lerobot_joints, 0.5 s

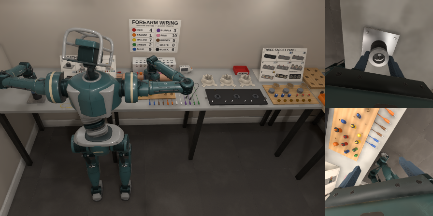R joints 102 91 -95 136 -86 95 -90, 290 -343 1023, 0 0 -100, -71 -70 0, 110. L joints 91 81 -111 85 -88 70 -87, 403 534 888, 1 0 -100, 100 -1 1, 52. Torso joints 429. Base. Camera -1033 -260 2120, 70 -9 -71, -7 -100 6
{"right_j1.pos": 101.7, "right_j2.pos": 91.2, "right_j3.pos": -95.2, "right_j4.pos": 135.7, "right_j5.pos": -85.6, "right_j6.pos": 94.7, "right_j7.pos": -89.8, "right_grip.pos": 100, "left_j1.pos": 90.6, "left_j2.pos": 80.8, "left_j3.pos": -110.6, "left_j4.pos": 84.9, "left_j5.pos": -88.2, "left_j6.pos": 69.7, "left_j7.pos": -86.7, "left_grip.pos": 48, "t1.pos": 428.6, "forward.pos": 0.0, "left.pos": 0.0, "turn_left.pos": 0.0}

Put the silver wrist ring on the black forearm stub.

{"right_j1.pos": 101.7, "right_j2.pos": 91.2, "right_j3.pos": -95.2, "right_j4.pos": 135.7, "right_j5.pos": -85.6, "right_j6.pos": 94.7, "right_j7.pos": -89.8, "right_grip.pos": 100, "left_j1.pos": 88.9, "left_j2.pos": 80.1, "left_j3.pos": -111.1, "left_j4.pos": 84.2, "left_j5.pos": -88.0, "left_j6.pos": 67.5, "left_j7.pos": -86.7, "left_grip.pos": 39, "t1.pos": 428.6, "forward.pos": 0.1, "left.pos": 0.1, "turn_left.pos": 0.0}
